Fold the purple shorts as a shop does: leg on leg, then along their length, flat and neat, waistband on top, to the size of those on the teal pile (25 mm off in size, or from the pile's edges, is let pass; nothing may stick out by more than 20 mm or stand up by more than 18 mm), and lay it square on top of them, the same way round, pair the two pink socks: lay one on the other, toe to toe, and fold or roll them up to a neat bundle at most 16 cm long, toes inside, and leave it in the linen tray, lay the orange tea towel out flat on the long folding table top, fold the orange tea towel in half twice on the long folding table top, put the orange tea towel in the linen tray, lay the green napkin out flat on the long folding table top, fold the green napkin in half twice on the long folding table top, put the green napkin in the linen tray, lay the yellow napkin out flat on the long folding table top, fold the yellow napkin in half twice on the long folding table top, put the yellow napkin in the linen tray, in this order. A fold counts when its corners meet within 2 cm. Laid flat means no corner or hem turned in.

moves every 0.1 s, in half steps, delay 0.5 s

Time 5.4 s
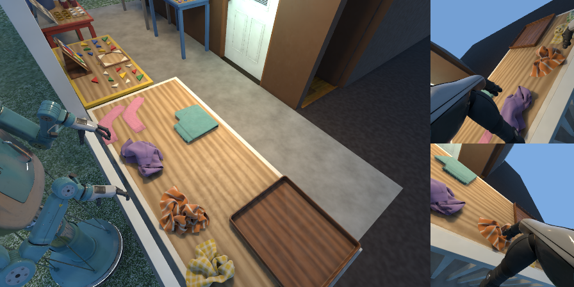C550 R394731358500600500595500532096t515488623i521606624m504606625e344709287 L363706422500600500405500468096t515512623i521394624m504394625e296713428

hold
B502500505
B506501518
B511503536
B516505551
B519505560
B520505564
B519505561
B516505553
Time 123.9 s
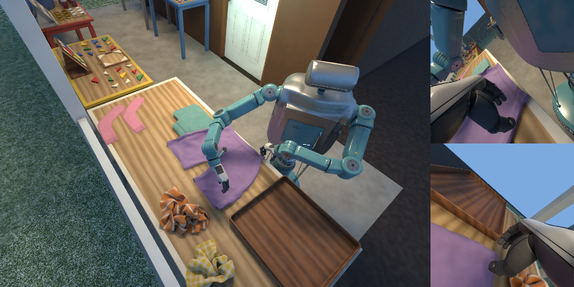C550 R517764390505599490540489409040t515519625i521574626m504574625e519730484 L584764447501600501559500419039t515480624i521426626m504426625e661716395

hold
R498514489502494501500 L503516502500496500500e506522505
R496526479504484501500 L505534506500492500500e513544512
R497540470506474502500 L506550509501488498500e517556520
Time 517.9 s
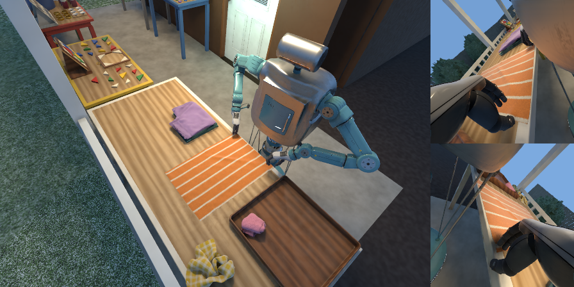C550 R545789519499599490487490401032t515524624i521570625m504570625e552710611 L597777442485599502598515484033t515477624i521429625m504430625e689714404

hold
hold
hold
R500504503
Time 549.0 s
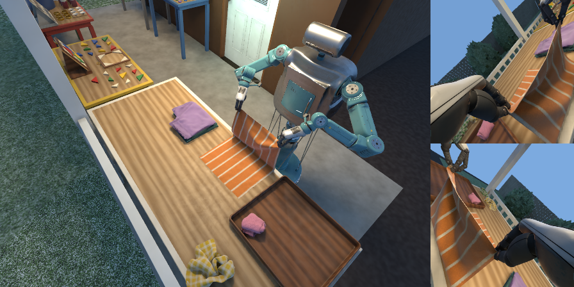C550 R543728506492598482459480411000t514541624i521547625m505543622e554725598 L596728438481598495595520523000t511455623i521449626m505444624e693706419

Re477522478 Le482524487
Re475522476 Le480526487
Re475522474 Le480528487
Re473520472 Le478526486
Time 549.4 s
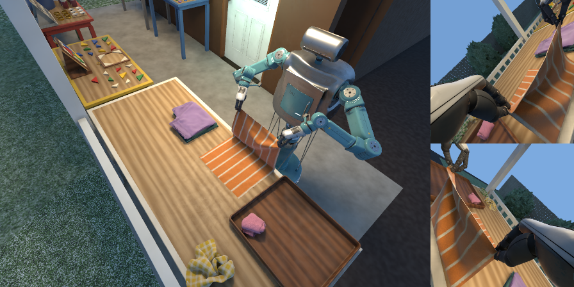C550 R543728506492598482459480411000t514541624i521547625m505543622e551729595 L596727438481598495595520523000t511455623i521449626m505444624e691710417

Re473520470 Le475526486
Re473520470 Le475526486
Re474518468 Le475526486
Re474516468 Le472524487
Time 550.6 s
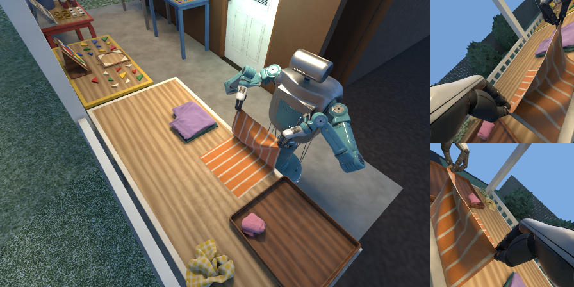C550 R543728507492598482459480411000t514541624i521547625m505543622e535741577 L596727438480598495595520523000t511455623i521449626m505444624e677726409

Re486502485 L500502500e480512493
Re488498493 Le484510495
L500502500
Re493498500 Le492506497
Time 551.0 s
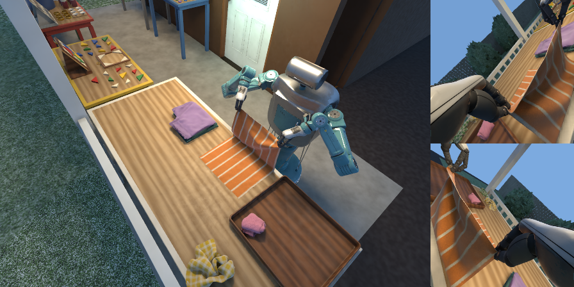C550 R543728506492598482459480411000t514541624i521547625m505543622e530743571 L596727438480598495595520523000t511455623i521449626m505444624e671730407

R500502500 L500502500
hold
hold
hold
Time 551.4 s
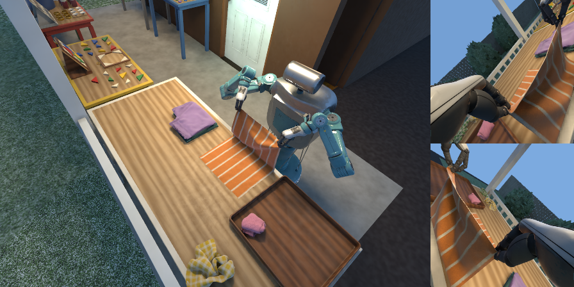C550 R543728506492598482459480411000t514541624i521547625m505543622e528743569 L596728438481598496595520523000t511455623i521449626m505444624e667732405

hold
hold
hold
hold
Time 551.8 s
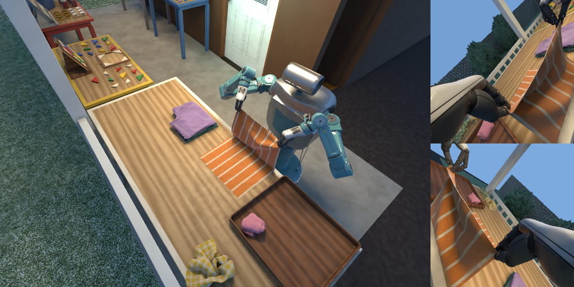C550 R543728507492598482459480411000t514541624i521547625m505543622e527743569 L596727438481598495595520523000t511455623i521449626m505444624e667732405

hold
R497500498500502500500 L497500498500498500500
R486502489500506500500e496492509 L487504488500494500500
R474506478499510502500e494484521 L474508478499490502500
R459512464497516500500e494482528 L458512466499484504500
R450516457496520502500e495478526 L446516459499480504500
R444520455496522502500e496478522 L444520455499478504500
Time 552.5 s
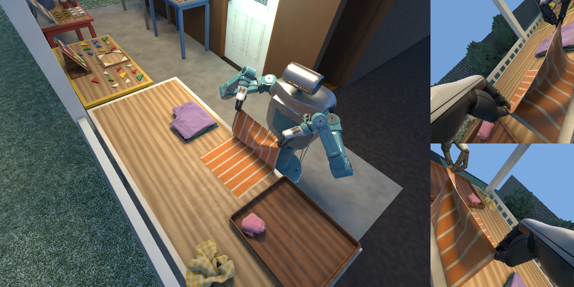C550 R543728506492598482459480411000t514541624i521547625m505543622e527743569 L596728438481598495595520523000t511455623i521449626m505444624e666732405

R445520453495522504500e496478512 L447522455498478503500
R448522456496522502500 L448524456498478503500
R449528454497522500500 L446528459499478502500
R448534456501522498500 L446534459501478498500
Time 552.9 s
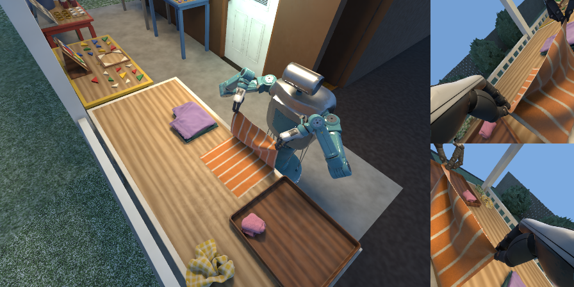C550 R536730501490598482451479415000t514541624i521547625m505543622e526739573 L589729433479598494593521531000t511455623i521449626m505444624e663734406

R448540456504520495500 L450540460504480495500
R451546458504520495500 L453546459504480495500
R452552461504520495500 L455550461504480495500
R455554463505518496500 L455554463504482495500
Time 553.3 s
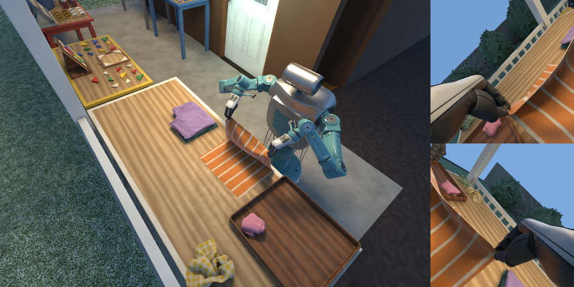C550 R525734492486597482439477424000t514541624i521547625m505543622e526737572 L578734424479597490586523545000t510455623i521449626m505444624e657736407

R457554465505518496500e507510470 L455554466504482495500
R458556469505518494500 L457556465505482494500
R459556471503516492500 L458556466505484494500
R462558471505516494500 L461558468506484495500
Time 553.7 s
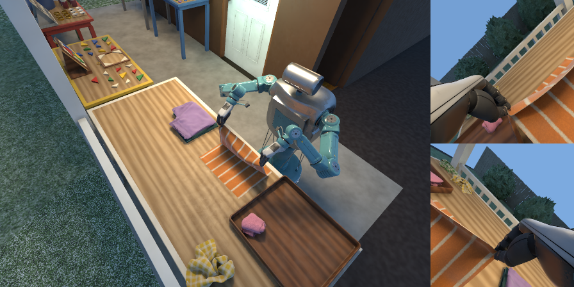C550 R514743483486598487427481434000t514541624i521547625m505543622e527740565 L568743415484598490579519558000t510455623i521449626m505444624e650739409

R463558469505516494500 L464558471506484495500
R464560471506514492500 L467562470506486495500e472508517
R465562473504514491500 L472564471508488493500
R469564474504512491500 L473566472508488493500m500506497
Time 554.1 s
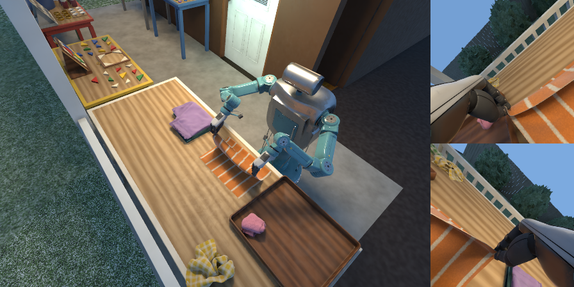C550 R505754476490599493419487443000t514541624i521548625m505543622e528743559 L559754408491599492572512568000t510455623i521449626m505444624e644742413

R472564477504510491500 L474568478508490493500
R479554482503506492500 L476556485506492495500
R487538488501504496500 L483536490504496498500
R495518494 L491516496
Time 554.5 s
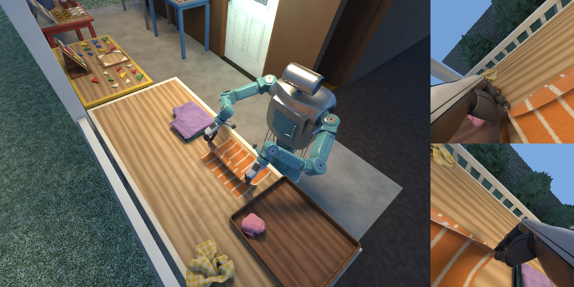C550 R498767470495600498413495452000t514541624i521548625m505543622e531745551 L551767402496600496565505576000t510455623i521449626m505444624e638745416

R498506499500502500500 L498506499500500500500
hold
hold
hold
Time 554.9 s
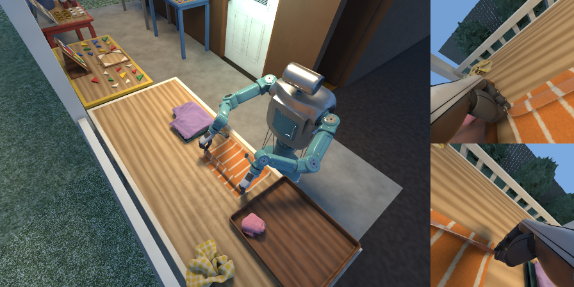C550 R493779466502600501410502457000t514541624i521548625m505543622e534747545 L547780398501600502559498580000t510455623i521449626m504444624e632747420

hold
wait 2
L498498499
hold
R498500499
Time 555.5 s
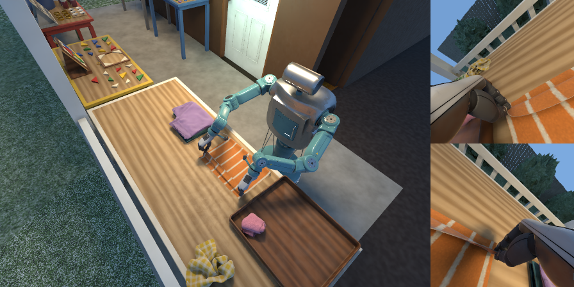C550 R492780466502600501409502458000t514541624i521548625m505543622e535747544 L546781397501600502559498580000t510455623i521449626m504444624e632747421

L500500500
hold
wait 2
R511480508498494503500 L510482507498504503500
R524460518496488509500 L521460518492510507500
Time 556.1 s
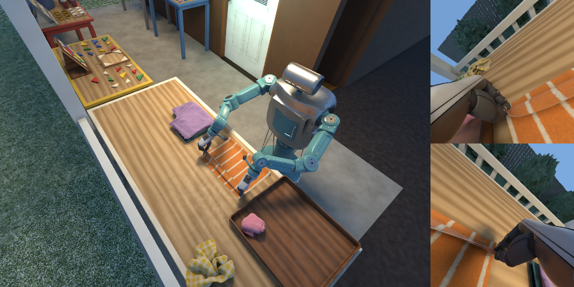C550 R492780466502600501409502458000t514541624i521548625m505543622e535747544 L546781397501600502559498580000t510455623i521449626m504444624e632747421

R536438529493484512500 L533436532488516509500
R543426535492480514500 L541424541487520510500
R547420541491476516500 L545418544486522512500e552484467
R550420543491476516500 L546420545488524513500
R552420544492478511500 L551420546490522510500
R553420545493478510500 L555416544493522510500
